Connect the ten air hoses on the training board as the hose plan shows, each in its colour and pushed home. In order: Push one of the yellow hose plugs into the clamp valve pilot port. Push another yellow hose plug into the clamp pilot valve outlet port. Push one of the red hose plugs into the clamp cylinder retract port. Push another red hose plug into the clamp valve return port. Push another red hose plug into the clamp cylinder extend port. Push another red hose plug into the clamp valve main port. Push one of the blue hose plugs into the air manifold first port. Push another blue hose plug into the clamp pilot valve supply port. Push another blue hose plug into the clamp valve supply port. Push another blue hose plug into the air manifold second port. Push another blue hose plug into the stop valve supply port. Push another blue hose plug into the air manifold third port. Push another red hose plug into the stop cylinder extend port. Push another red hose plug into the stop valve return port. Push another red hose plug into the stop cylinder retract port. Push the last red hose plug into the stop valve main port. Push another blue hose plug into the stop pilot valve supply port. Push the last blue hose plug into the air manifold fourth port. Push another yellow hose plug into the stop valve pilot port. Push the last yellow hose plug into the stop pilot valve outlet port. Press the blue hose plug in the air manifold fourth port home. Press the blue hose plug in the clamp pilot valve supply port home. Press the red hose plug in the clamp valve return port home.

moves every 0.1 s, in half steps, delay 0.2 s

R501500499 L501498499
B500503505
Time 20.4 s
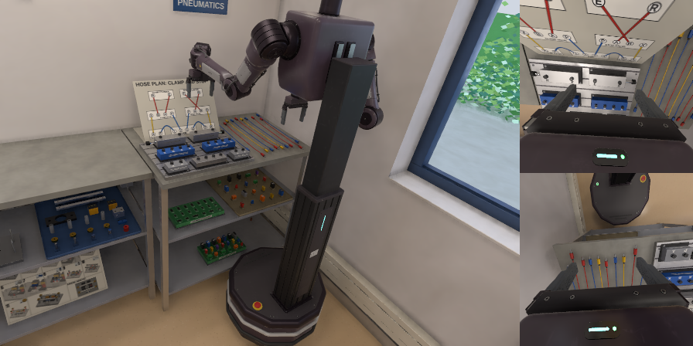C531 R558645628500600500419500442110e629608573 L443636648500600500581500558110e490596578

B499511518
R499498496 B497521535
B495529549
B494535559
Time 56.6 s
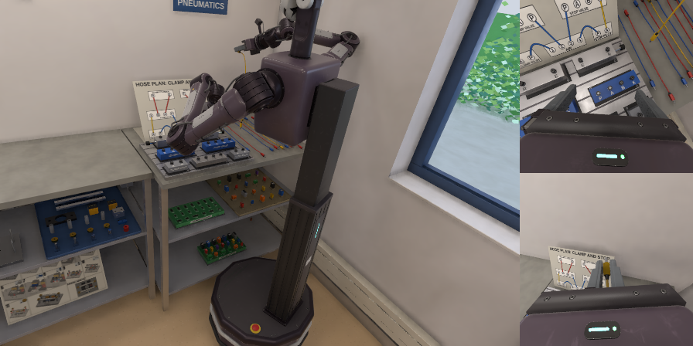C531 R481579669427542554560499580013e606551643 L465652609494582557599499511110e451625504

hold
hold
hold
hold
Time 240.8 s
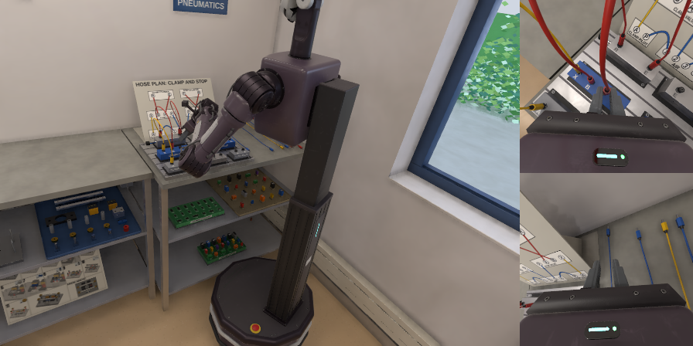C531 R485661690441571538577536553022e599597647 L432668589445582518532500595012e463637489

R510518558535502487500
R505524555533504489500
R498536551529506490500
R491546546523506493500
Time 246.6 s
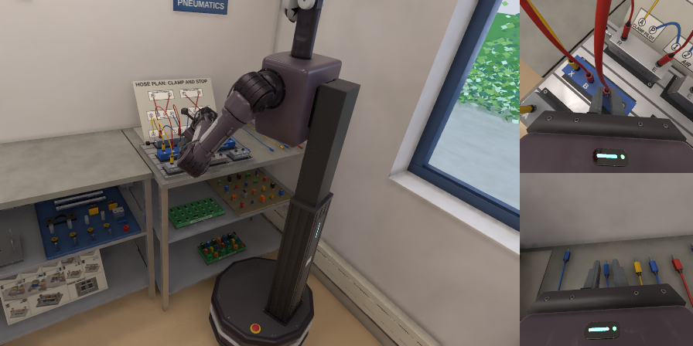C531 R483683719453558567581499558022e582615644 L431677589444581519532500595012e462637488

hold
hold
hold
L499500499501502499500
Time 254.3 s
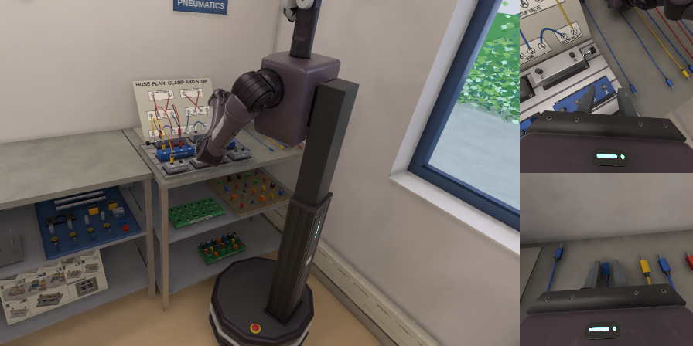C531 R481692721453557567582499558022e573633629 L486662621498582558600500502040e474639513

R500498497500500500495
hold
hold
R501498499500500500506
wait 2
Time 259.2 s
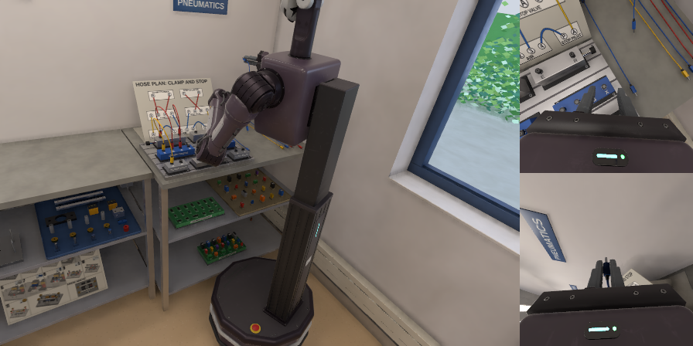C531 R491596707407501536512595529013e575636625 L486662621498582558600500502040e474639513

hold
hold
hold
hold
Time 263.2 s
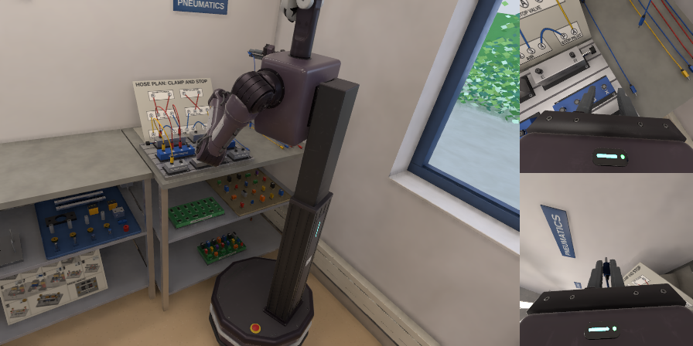C531 R496585699407501536512595529013e578636625 L486662622498582558600500502040e474639513

R477478454
R472478449
R470480446500498500500e482506495
R470480446
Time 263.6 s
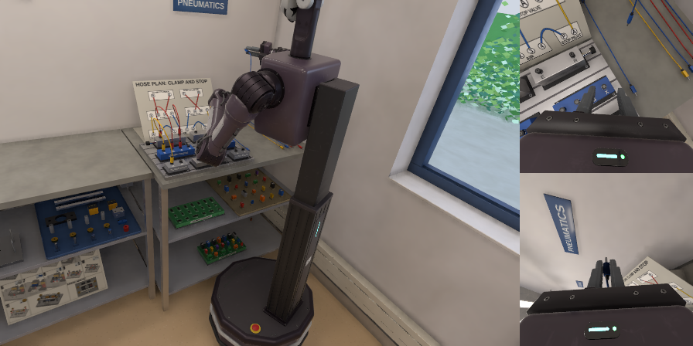C531 R492580691407501536512595529013e576636624 L486662621498582558600500502040e474639513

R471480448
R472486449
R475494452
R478500455
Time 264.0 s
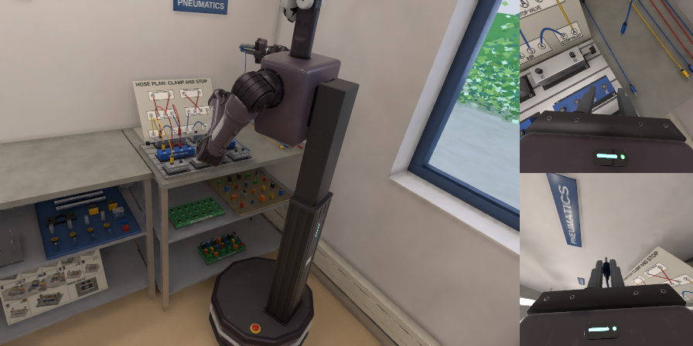C531 R485576680406501535512595528013e573637623 L486662621498582558600500502040e474639513

R482500460
R484496468e485508487
R488496475
R492498483
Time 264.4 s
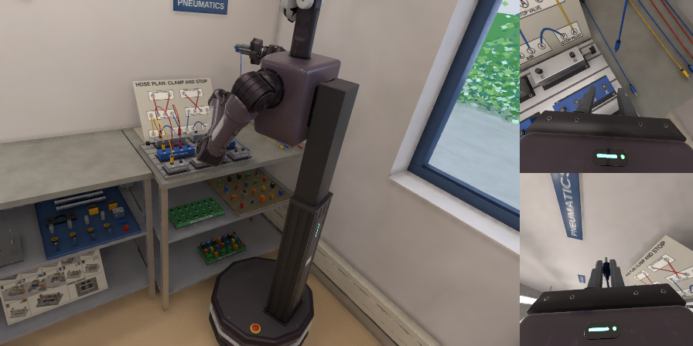C531 R480576671406501535512595528013e571639620 L486662621498582558600500502040e474639513

R495500488
R498498491
hold
hold
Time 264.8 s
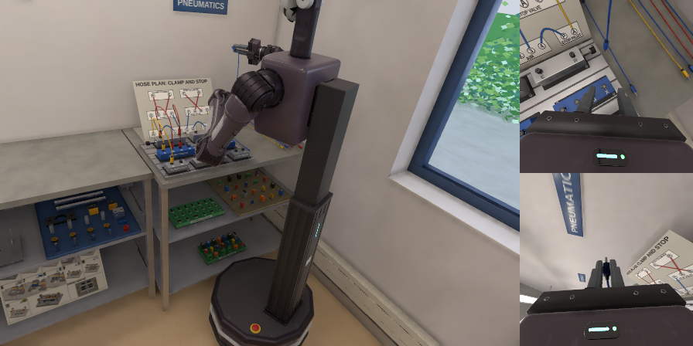C531 R477576667406501535512595529013e569640619 L486662621498582558600500502040e474639513

hold
R500498497
hold
hold
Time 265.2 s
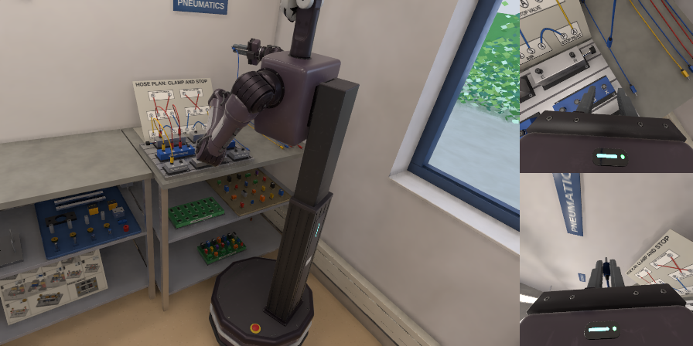C531 R477576667406501535512595529013e569640619 L486662621498582558600500502040e474639513

hold
hold
hold
hold
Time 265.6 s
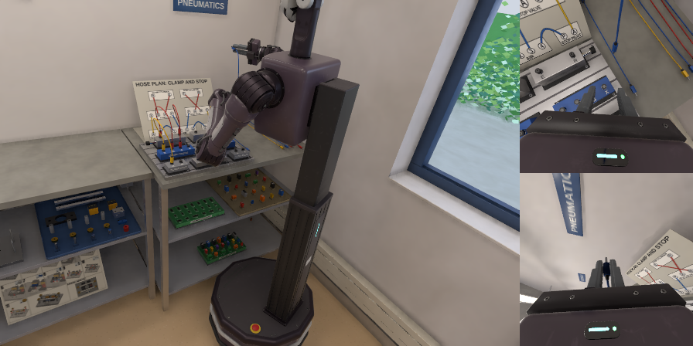C531 R477576667406501535512595529013e569640619 L486662621498582558600500502040e474639513

hold
hold
hold
hold
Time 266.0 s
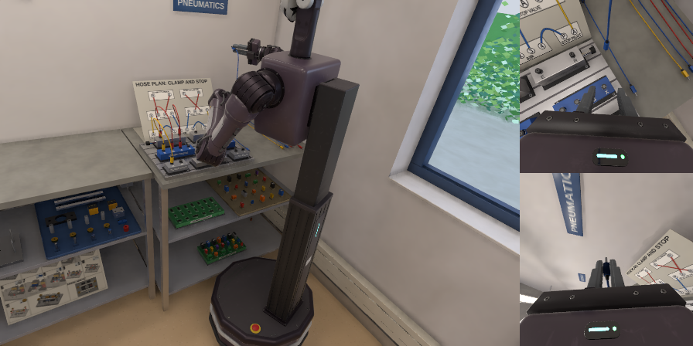C531 R477576667406501535512595529013e569640619 L486662621498582558600500502040e474639513

hold
hold
hold
hold
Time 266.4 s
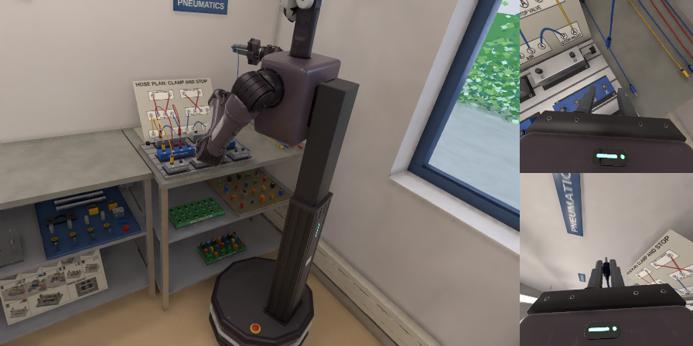C531 R477576667406501535512595529013e569640619 L486662621498582558600500502040e474639513

hold
hold
hold
hold
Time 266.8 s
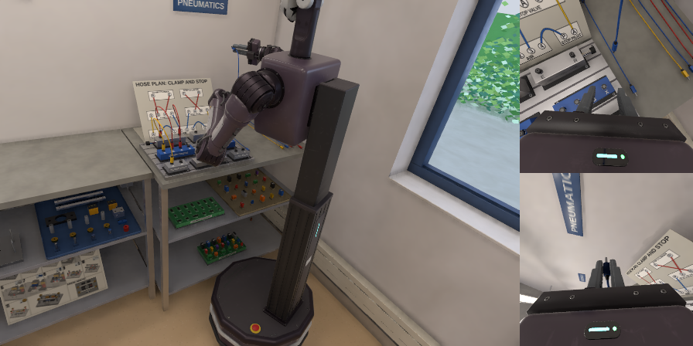C531 R477576667406501535512595529013e569640619 L486662621498582558600500502040e474639513

hold
hold
hold
hold
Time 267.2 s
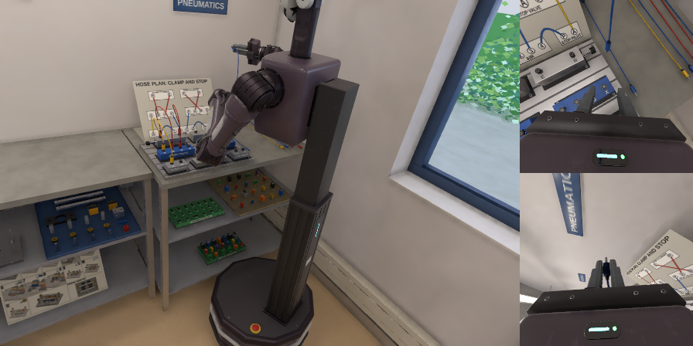C531 R477576667406501535512595529013e569640619 L486662621498582558600500502040e474639513

hold
hold
hold
hold
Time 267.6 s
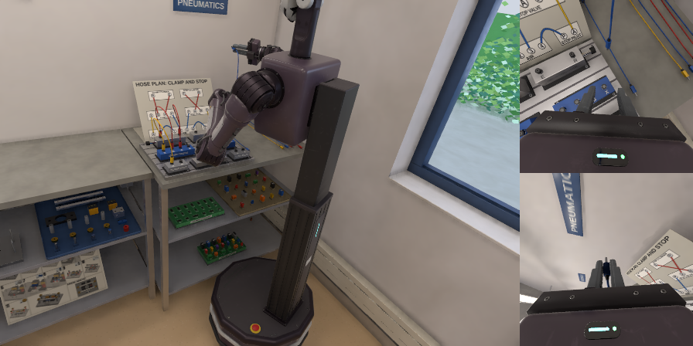C531 R477576667406501535512595529013e569640619 L486662621498582558600500502040e474639513

hold
hold
hold
hold
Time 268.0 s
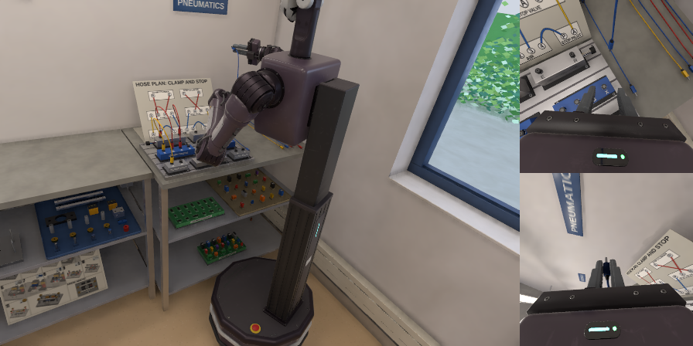C531 R477576667406501535512595529013e569640619 L486662621498582558600500502040e474639513

hold
hold
hold
hold
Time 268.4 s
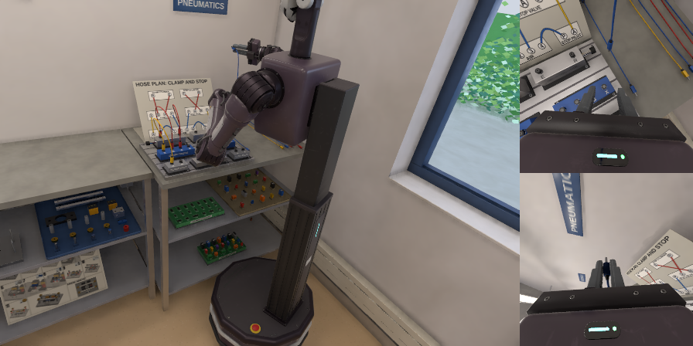C531 R477576667406501535512595529013e569640619 L486662621498582558600500502040e474639513

hold
hold
hold
hold
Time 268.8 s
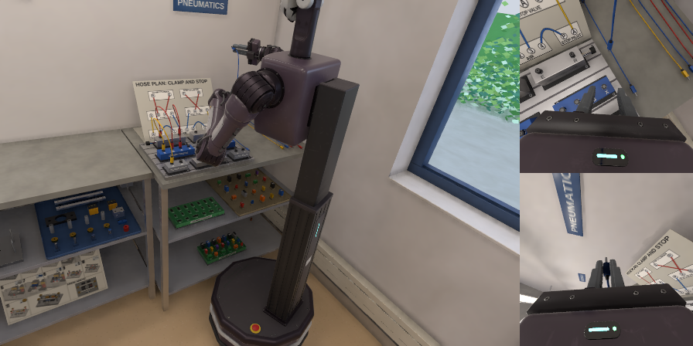C531 R477576667406501535512595529013e569640619 L486662621498582558600500502040e474639513

hold
hold
hold
hold
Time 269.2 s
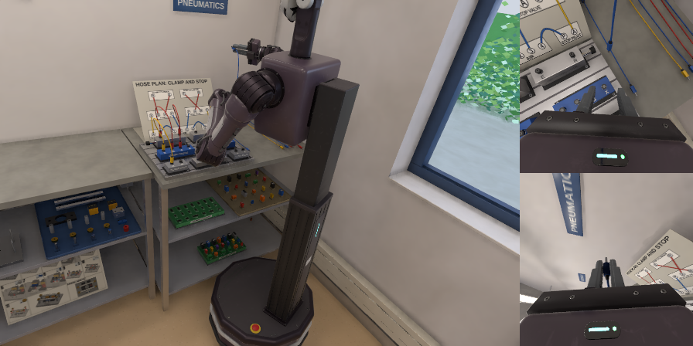C531 R477576667406501535512595529013e569640619 L486662621498582558600500502040e474639513

hold
hold
hold
hold
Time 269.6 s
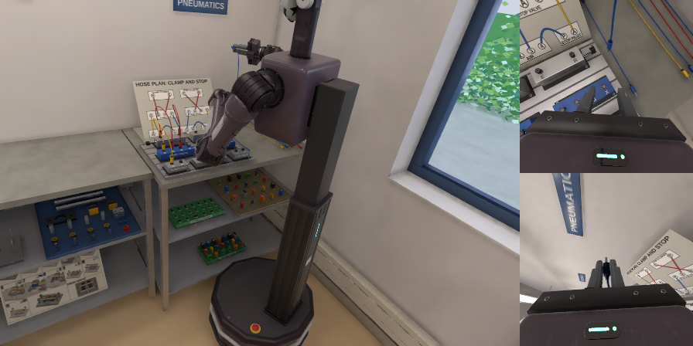C531 R477576667406501535512595529013e569640619 L486662621498582558600500502040e474639513

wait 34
L502506511500496500494
L506516527500492500500
L505526541500488500500
L505530550500486500504
L503528554501488499500
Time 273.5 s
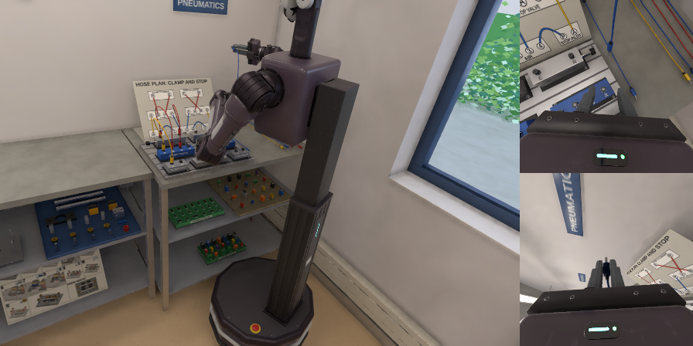C531 R477576667406501535512595529013e569640619 L486664625497582557600500505040e473638514

L502524555503488500500
L501518548501488501500
L501512540500490500494
L501504534
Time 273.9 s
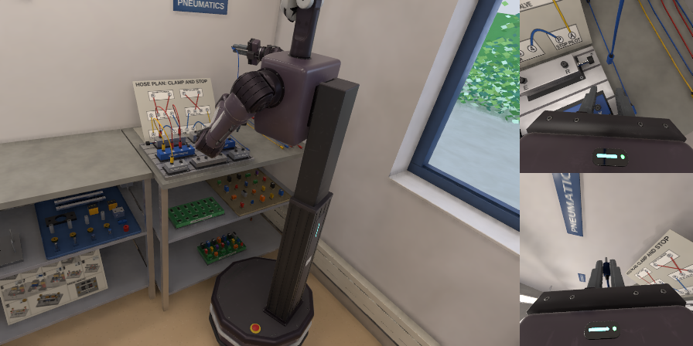C531 R477576667406501535512595528013e569640619 L487670637492582557599500515034e472634522

L499500528
L496498525
L496500525
L498498524
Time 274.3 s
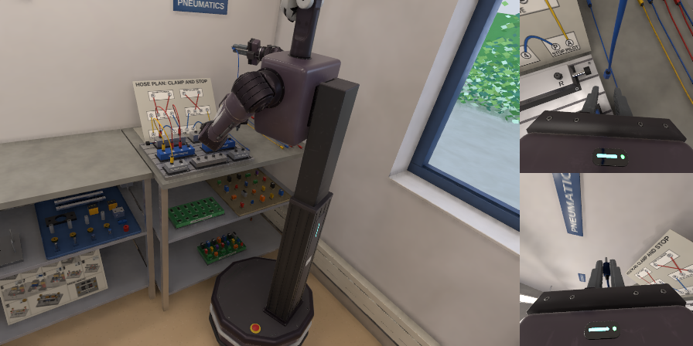C531 R477576667406501535512595529013e569640619 L487672645489582556598500519028e473630530

L496498520
L497498514
L497498508
L500496503
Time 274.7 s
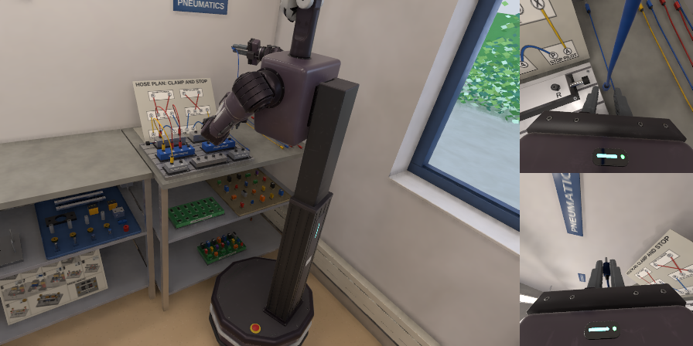C531 R477576667406501535512595529013e569640619 L486673651489582556598500519028e474627535

hold
L500498497
L500498497500500500472
hold
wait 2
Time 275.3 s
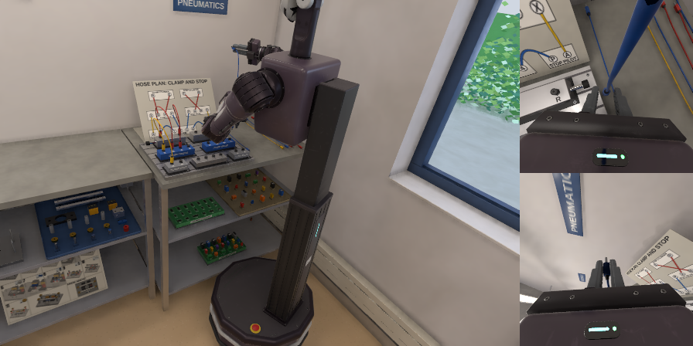C531 R477576667406501535512595529013e569640619 L486673653489582556598500519028e475626536

hold
hold
hold
hold
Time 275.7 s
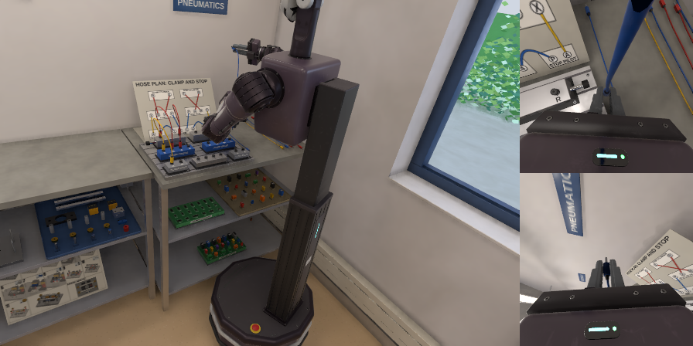C531 R477576667406501535512595529013e569640619 L486672653489582556598500519011e475626536

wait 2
R495504494497502500500 L498494489501498501500
R489510494493504498500 L494488479
R482518492489506497500 L492482467501498504500
R476526492486506494500 L486478458500496506500
R472536490483508494500 L485474451500496506500
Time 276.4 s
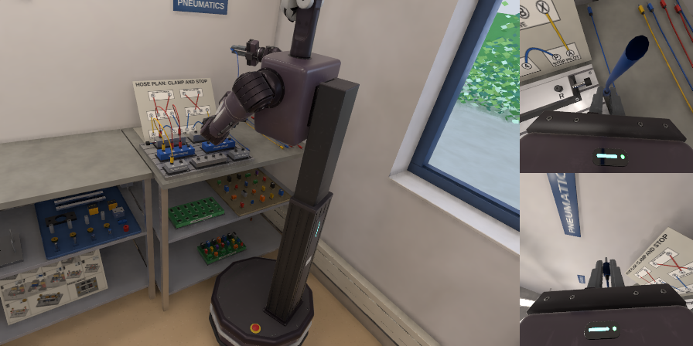C531 R475578667407503537513596525013e569641618 L485671650488582556598501520011e474627534

R471544489479512492500 L484470444503494506500
R464552487476512489500 L479470430503492506500e481520450
R458558484474514489500 L475472417501492504500
R457562483472514487500 L471478410503492503500
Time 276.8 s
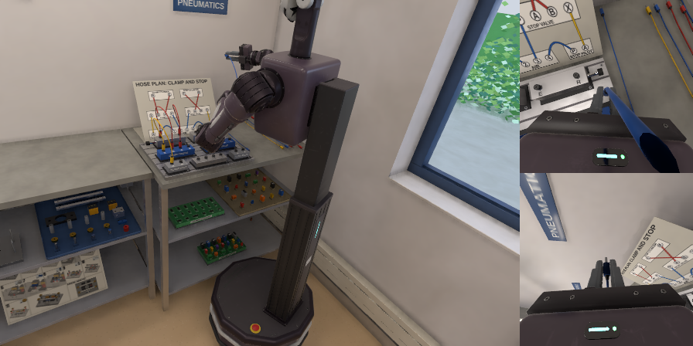C531 R468587666411514542520598509013e566642615 L481665639482580557597505524011e471632526

R461564479472514487500e471506480 L471484407503492500500
R464564476472514487500 L471486407504492499500
R467562470471514489500 L473488408503492497500
R473562465471514489500 L467492408503492494500e516518420
